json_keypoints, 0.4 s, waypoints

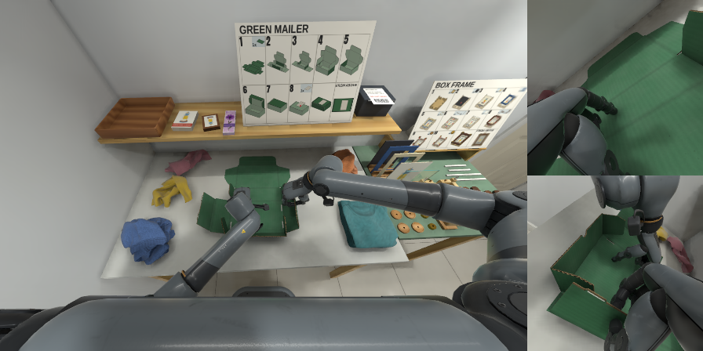R 445 -117 100, 1 -13 -99, 10 99 -13, 0, tips 17 32 107, 24 46 107, 6 48 67, -13 42 57. L 491 75 16, 1 0 -100, -99 -12 -1, 65, tips 14 8 123, 29 -103 124, 6 -44 73, -13 -41 65. Base. Head 0 53. Camera 121 -1 715, 60 0 -80, 0 -100 0
{"right": {"points": [444.8, -100.5, 219.1, 444.5, -126.4, 101.5, 446.4, -106.7, 98.9], "thumb": [16.8, 31.9, 107.2], "index": [23.9, 46.1, 106.5], "middle": [5.6, 47.7, 67.0], "ring": [-13.5, 42.1, 56.7]}, "left": {"points": [490.0, 74.3, 135.7, 448.8, 69.3, 15.3, 533.3, 79.8, 16.1], "thumb": [13.9, 8.3, 122.7], "index": [28.7, -102.8, 124.5], "middle": [5.6, -43.9, 73.3], "ring": [-13.2, -40.7, 65.1]}, "base": [0.0, 0.0, 0.000], "head": [0.000, 0.926]}

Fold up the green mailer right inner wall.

{"right": {"points": [444.7, -52.2, 187.6, 444.6, -113.6, 84.0, 446.6, -95.7, 75.3], "thumb": [20.7, 55.1, 94.4], "index": [23.2, 33.3, 95.3], "middle": [5.6, 46.1, 65.3], "ring": [-13.5, 43.1, 56.7]}, "left": {"points": [487.9, 74.8, 126.7, 448.5, 70.1, 6.0, 531.3, 80.6, 7.5], "thumb": [17.1, 7.3, 123.2], "index": [29.2, -101.4, 124.9], "middle": [5.6, -43.9, 73.0], "ring": [-13.2, -40.7, 64.6]}}
